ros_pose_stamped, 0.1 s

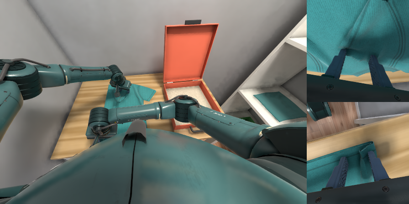R 287 204 26, 0 28 -96, 0 96 28, 41. L 607 121 24, 34 -1 -94, 34 93 12, 46. Base. Camera 103 -10 533, 60 -8 -80, -13 -99 0
right_pose: {position: {x: 0.2874, y: 0.2041, z: 0.0263}, orientation: {x: -0.001, y: 0.990, z: 0.140, w: 0.000}}
right_gripper: {position: 0.0405}
left_pose: {position: {x: 0.6070, y: 0.1214, z: 0.0241}, orientation: {x: 0.182, y: 0.968, z: 0.028, w: 0.170}}
left_gripper: {position: 0.0456}
base: {forward: 0.0000, left: 0.0000, turn_left: 0.000}

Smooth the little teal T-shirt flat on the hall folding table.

right_pose: {position: {x: 0.2872, y: 0.2031, z: 0.0373}, orientation: {x: -0.001, y: 0.990, z: 0.140, w: 0.000}}
right_gripper: {position: 0.0335}
left_pose: {position: {x: 0.6068, y: 0.1204, z: 0.0351}, orientation: {x: 0.181, y: 0.968, z: 0.028, w: 0.170}}
left_gripper: {position: 0.0396}
